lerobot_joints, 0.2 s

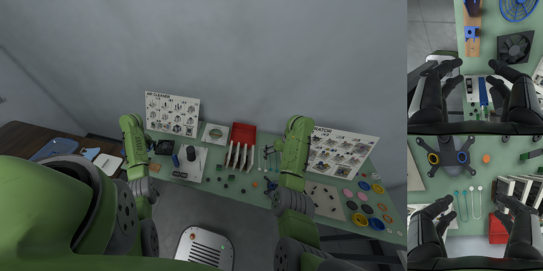R joints 6 15 39 56 125 141 29, 579 -246 210, 0 0 -100, 0 100 0, 78, tips 18 -47 146, 18 47 147, -18 47 147, -18 -47 147. L joints 35 -11 62 53 132 133 -83, 431 442 176, 0 -1 -100, 100 2 0, 46, tips 18 31 146, 18 -31 147, -18 -31 147, -18 31 146. Torso joints 841. Base. Head 16 52. Camera 107 22 882, 59 17 -79, 27 -96 0
{"right_j1.pos": 5.7, "right_j2.pos": 14.6, "right_j3.pos": 38.8, "right_j4.pos": 56.2, "right_j5.pos": 125.1, "right_j6.pos": 141.4, "right_j7.pos": 29.4, "right_grip.pos": 62, "right_thumb_x.pos": 18.4, "right_thumb_y.pos": -47.4, "right_thumb_z.pos": 146.3, "right_index_x.pos": 18.4, "right_index_y.pos": 46.6, "right_index_z.pos": 146.9, "right_middle_x.pos": -18.4, "right_middle_y.pos": 46.6, "right_middle_z.pos": 146.9, "right_ring_x.pos": -18.4, "right_ring_y.pos": -46.7, "right_ring_z.pos": 146.8, "left_j1.pos": 35.3, "left_j2.pos": -10.8, "left_j3.pos": 62.2, "left_j4.pos": 53.3, "left_j5.pos": 131.6, "left_j6.pos": 133.0, "left_j7.pos": -82.8, "left_grip.pos": 37, "left_thumb_x.pos": 18.1, "left_thumb_y.pos": 31.4, "left_thumb_z.pos": 146.1, "left_index_x.pos": 18.4, "left_index_y.pos": -31.0, "left_index_z.pos": 146.9, "left_middle_x.pos": -18.4, "left_middle_y.pos": -30.6, "left_middle_z.pos": 146.7, "left_ring_x.pos": -18.4, "left_ring_y.pos": 30.5, "left_ring_z.pos": 146.5, "t1.pos": 841.5, "forward.pos": 0.0, "left.pos": 0.0, "turn_left.pos": 0.0, "pan.pos": 15.9, "tilt.pos": 51.6}

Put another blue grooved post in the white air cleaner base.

{"right_j1.pos": 5.7, "right_j2.pos": 14.6, "right_j3.pos": 38.8, "right_j4.pos": 56.2, "right_j5.pos": 125.0, "right_j6.pos": 141.4, "right_j7.pos": 29.4, "right_grip.pos": 62, "right_thumb_x.pos": 18.4, "right_thumb_y.pos": -47.4, "right_thumb_z.pos": 146.2, "right_index_x.pos": 18.4, "right_index_y.pos": 47.0, "right_index_z.pos": 146.4, "right_middle_x.pos": -18.4, "right_middle_y.pos": 47.0, "right_middle_z.pos": 146.4, "right_ring_x.pos": -18.4, "right_ring_y.pos": -47.1, "right_ring_z.pos": 146.4, "left_j1.pos": 39.6, "left_j2.pos": -7.4, "left_j3.pos": 60.4, "left_j4.pos": 51.0, "left_j5.pos": 132.8, "left_j6.pos": 130.6, "left_j7.pos": -86.0, "left_grip.pos": 37, "left_thumb_x.pos": 18.1, "left_thumb_y.pos": 31.3, "left_thumb_z.pos": 146.1, "left_index_x.pos": 18.4, "left_index_y.pos": -30.9, "left_index_z.pos": 147.0, "left_middle_x.pos": -18.4, "left_middle_y.pos": -30.9, "left_middle_z.pos": 146.7, "left_ring_x.pos": -18.4, "left_ring_y.pos": 31.3, "left_ring_z.pos": 146.3, "t1.pos": 841.5, "forward.pos": 0.0, "left.pos": 0.0, "turn_left.pos": 0.0, "pan.pos": 15.7, "tilt.pos": 51.6}
